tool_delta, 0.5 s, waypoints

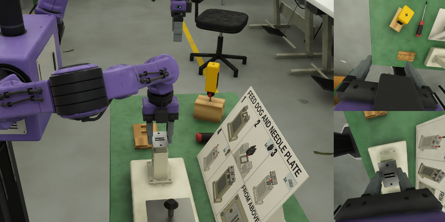R -5 638 906, 0 100 0, 99 0 12, 44. L 47 481 1334, 0 100 0, 3 0 -100, 94. Base. Camera 812, 1 52 86, 100 -2 0

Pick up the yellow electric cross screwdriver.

R500499499500500500512 L500500500
